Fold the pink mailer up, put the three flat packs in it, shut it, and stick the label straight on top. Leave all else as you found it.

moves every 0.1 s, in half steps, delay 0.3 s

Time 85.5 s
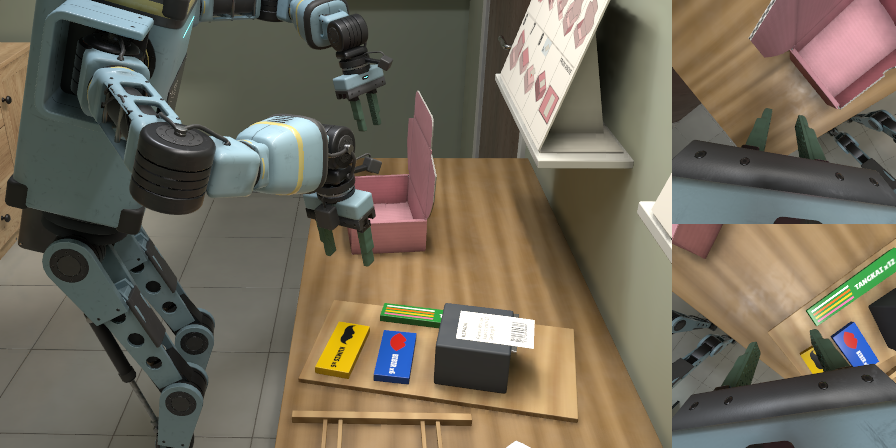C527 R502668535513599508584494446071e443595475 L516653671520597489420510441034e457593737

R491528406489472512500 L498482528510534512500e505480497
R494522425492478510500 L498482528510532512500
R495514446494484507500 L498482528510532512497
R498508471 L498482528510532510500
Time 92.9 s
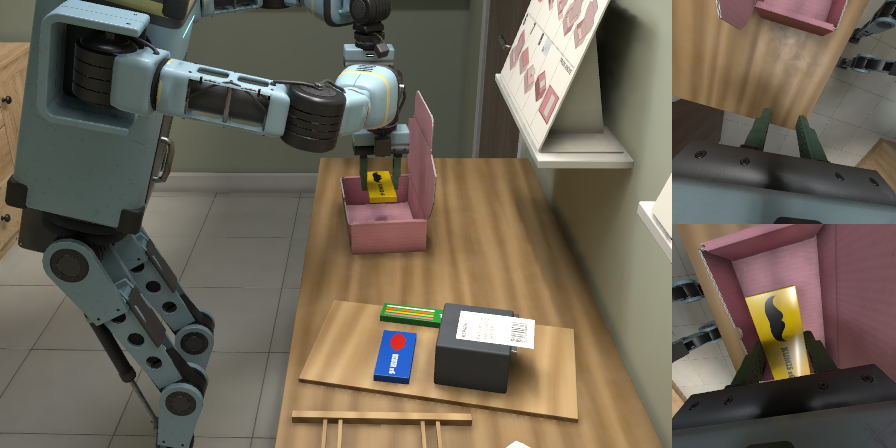C527 R520668617499600500600501507054e488604547 L515644684497600500400497492036e459587736

R494524511e500506510
R490550520e495520522
R490568516e491534523
R494572509e488536516
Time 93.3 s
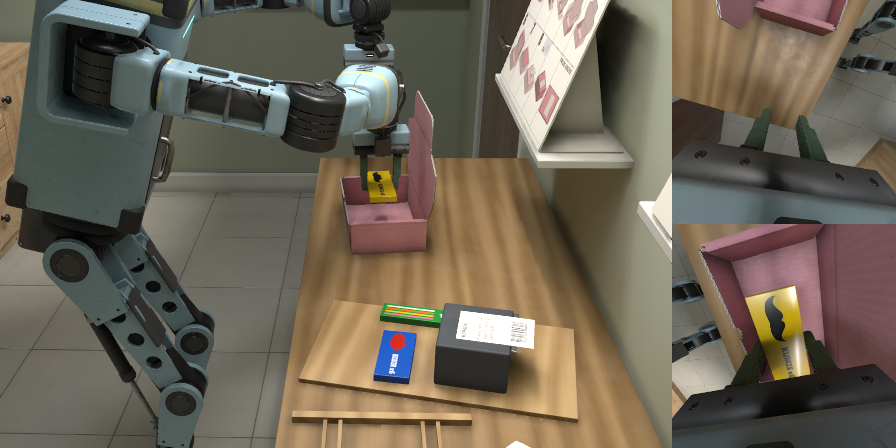C527 R519670618499600500600501508054e488605548 L515644684497600500400497492036e459587736

R498568502e489534512
R500554500
R500538500
R500530500
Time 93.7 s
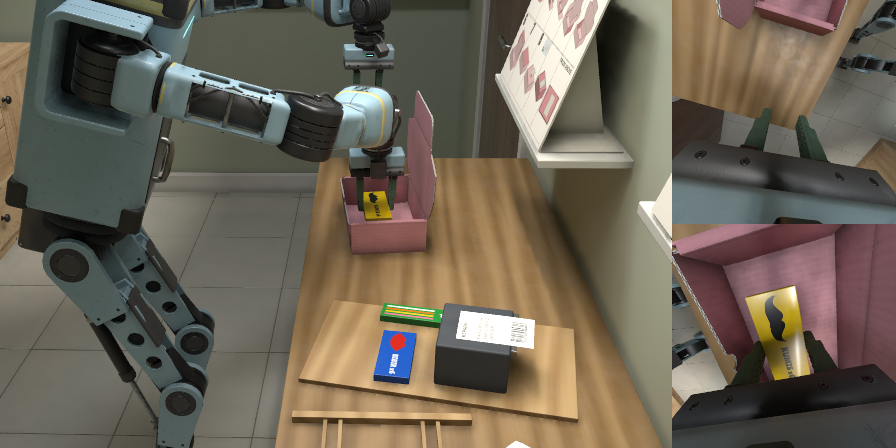C527 R518686621499600500600501508054e486612553 L515644684497600500400497492036e459587736

R500516500
R500504502500500500515
hold
R500500500
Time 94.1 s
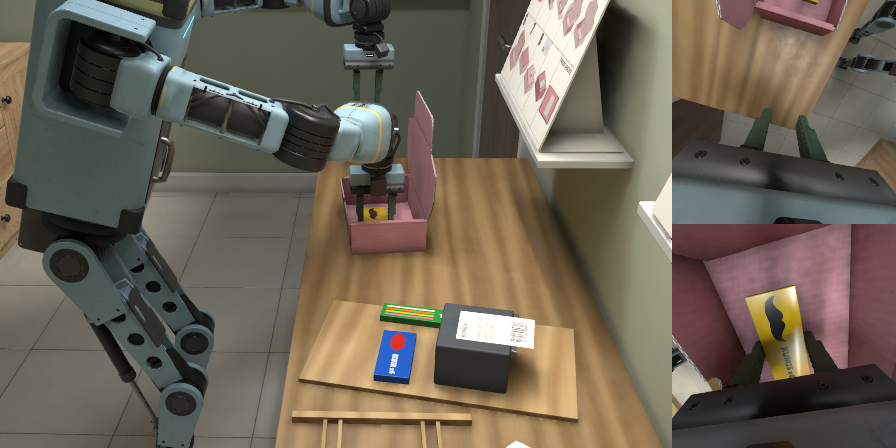C527 R518692621499600500600501507054e485616554 L515644684497600500400497492036e459587736

hold
hold
hold
R500478500
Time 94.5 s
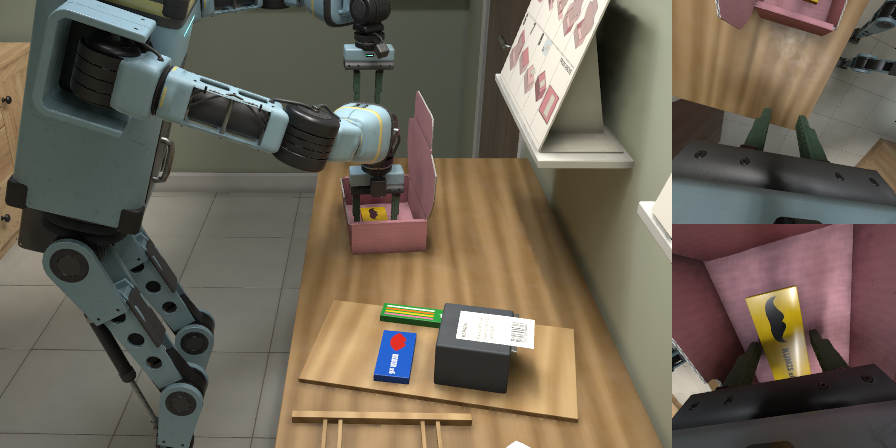C527 R518692621499600500600501507069e485616554 L515644684497600500400497492036e459587736

R502454500
R504432501
R500420498e514456483
R500416480e513452466
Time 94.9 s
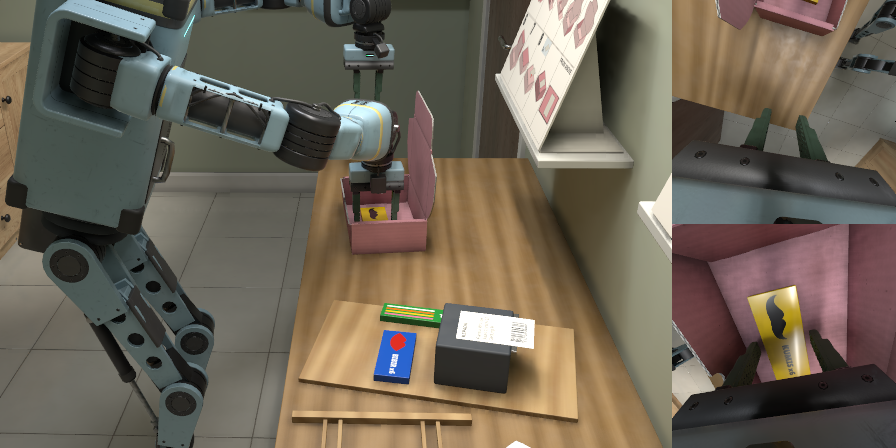C527 R518687621499600500600501508069e486613553 L515644684497600500400497492036e459587736

R499422457500502500504e509458447
R499450430500506502500e499474426
R497478409500506502497e490486412
R497492399500506502500
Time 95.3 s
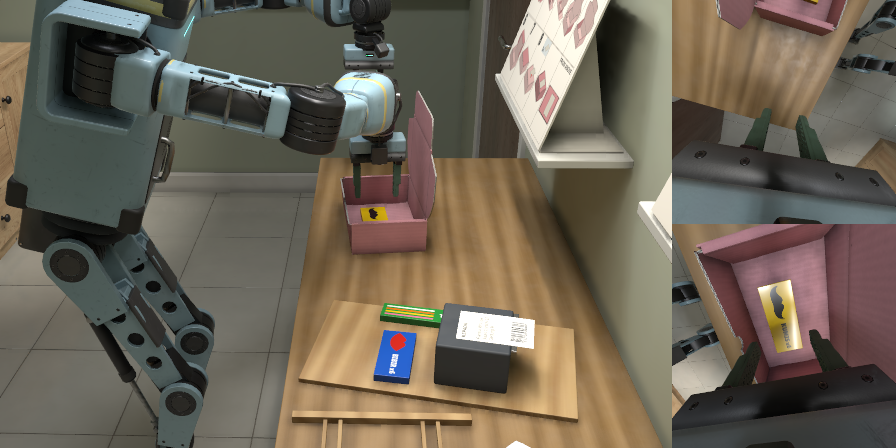C527 R518669616500600500600500507073e489604545 L515644684497600500400497492036e459587736

R499494400500506500500
R497496399500506500500
R497494399500508502500
R499494400500508502500e466486421
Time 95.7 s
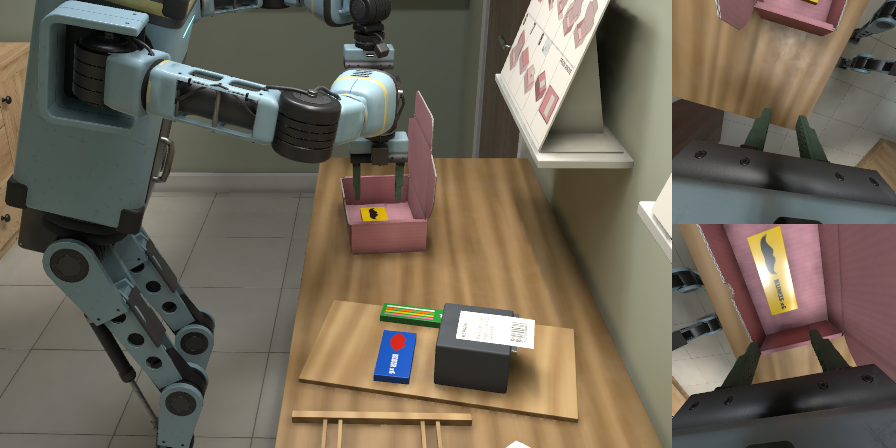C527 R518666595499600500600501502070e485602526 L515644684497600500400497492036e459587736

R499494400500506500504e463484425
R499496400500506500500e458488428
R499500400500506500497e455490435
R501504400500506500500
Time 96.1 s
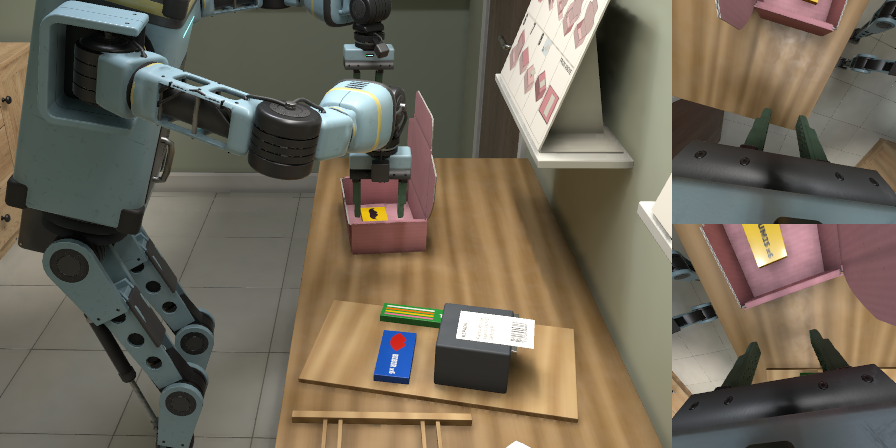C527 R517664573499600500600501497074e477599507 L515644684497600500400497492036e459587736

R503508398500506502500
R503514398498506502500
R505516401498506500500
R505520401500506500500
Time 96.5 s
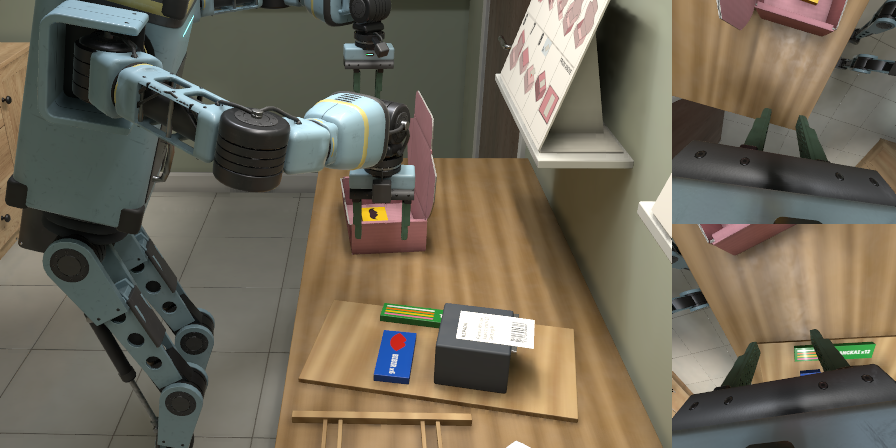C527 R518665550499600500600501492071e467598493 L515644684497600500400497492036e459587736

R504524403500506500500
R506526403500506500500e467494472
R508526404500506500500
R509524408
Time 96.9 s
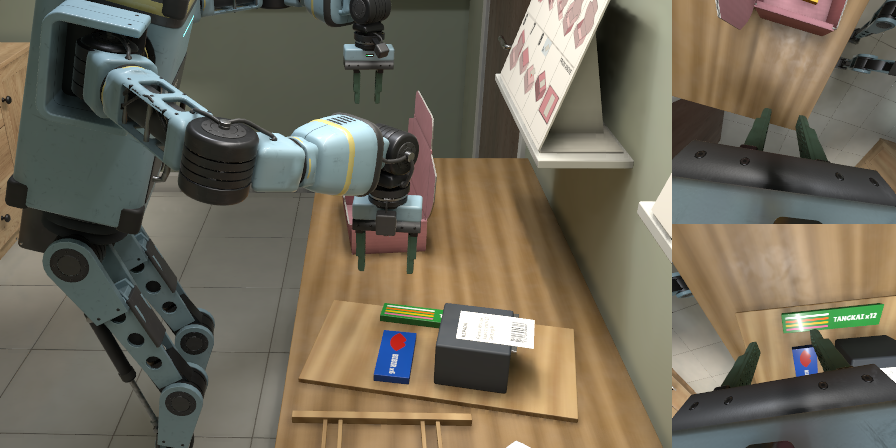C527 R519669528499600500599501487071e457598485 L515644684497600500400497492036e459587736

R508520416498504500500
R504518433498504500500
R503512456
R501506476500502500500
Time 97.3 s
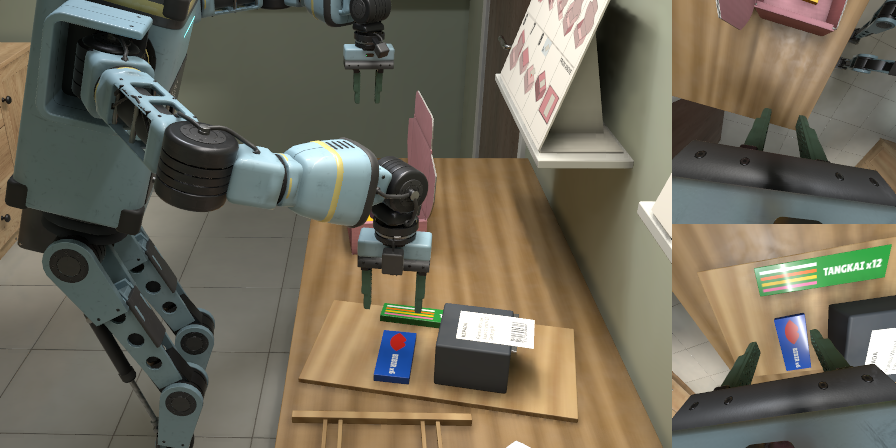C527 R520675508498600500599502484071e452598481 L515644684497600500400497492036e459587736

R500502490
hold
hold
hold
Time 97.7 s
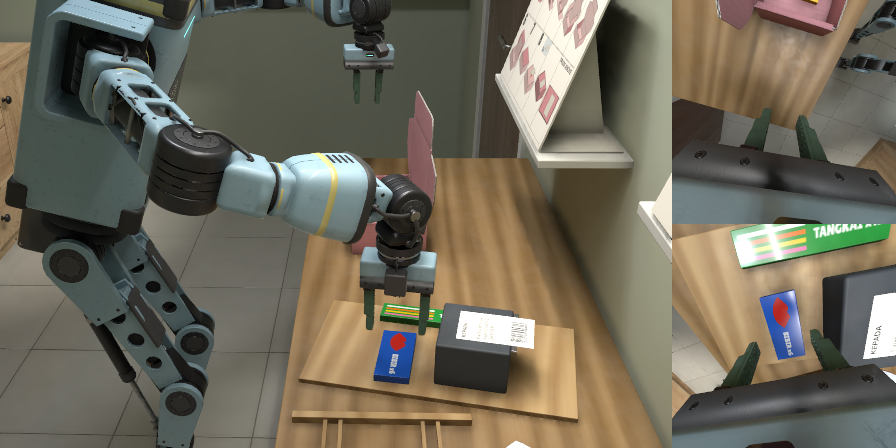C527 R521677501499600500598501482071e451598480 L515644684497600500400497492036e459587736

R500518498500500498503
R501536496
R499546496500502500495
R498548498498502500500
R500542500
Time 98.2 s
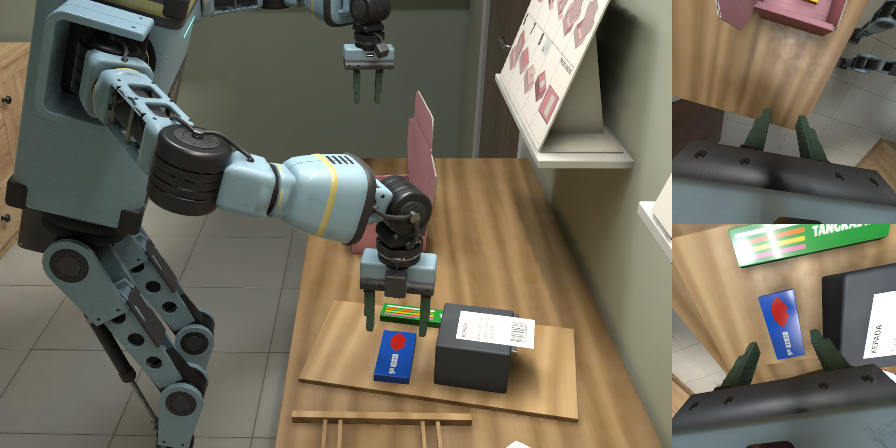C527 R521679501499600500598501482074e451600481 L515644684497600500400497492036e459587736

R500532500
R500516500
hold
hold
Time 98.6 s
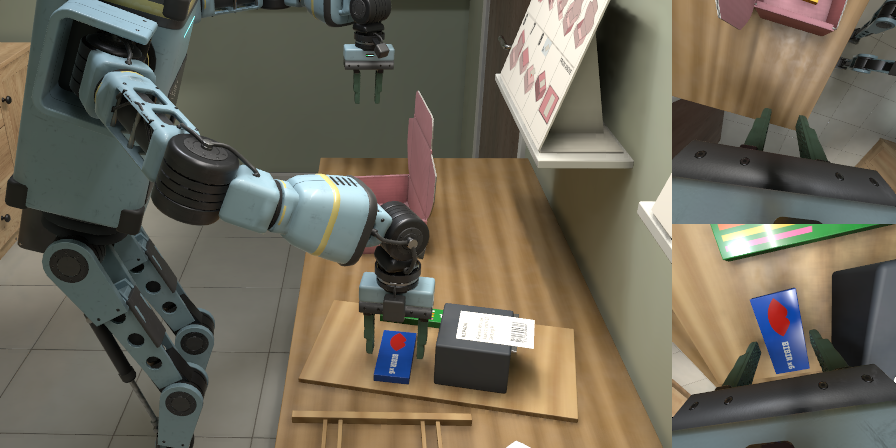C527 R521689501499600500598500481069e453603483 L515644684497600500400497492036e459587736

R500500500500500500495
hold
R500500500500500500495
hold
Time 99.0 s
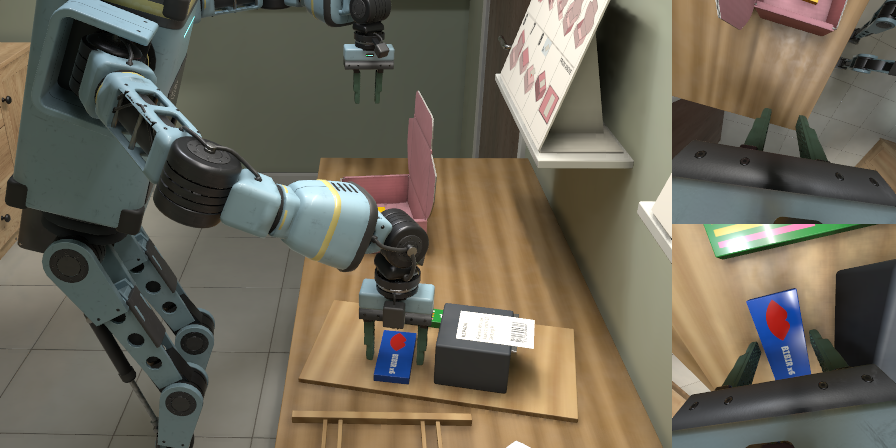C527 R521690500499600499598500482064e453604483 L515644684497600500400497492036e459587736

R500500500500500500495
hold
R500500500500500500495
hold
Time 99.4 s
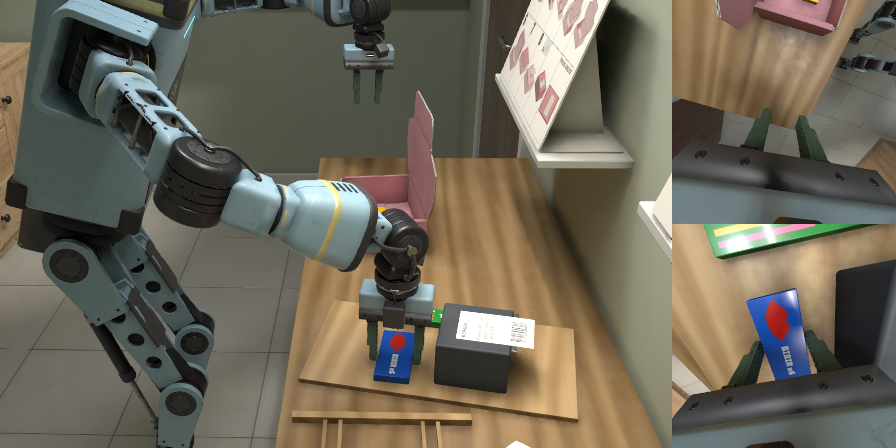C527 R521690500499600499598500482055e453604483 L515644684497600500400497492036e459587736

hold
R500500500500500500505
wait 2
R500478500e497484495
R502454502e494474491
R501444515
R497450532500498500500
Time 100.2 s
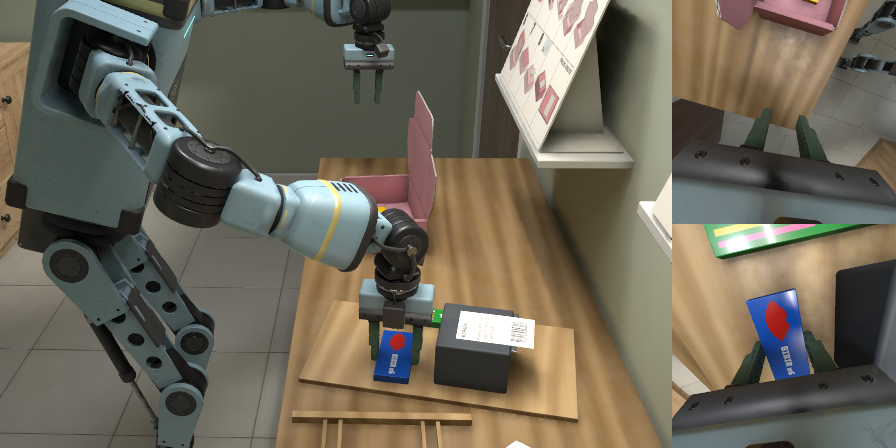C527 R521688500500600499598500482054e452602482 L515644684497600500400497492036e459587736

R498456559500494500500
R494468585502492500500
R494476597502492500500
R492476596500492502500
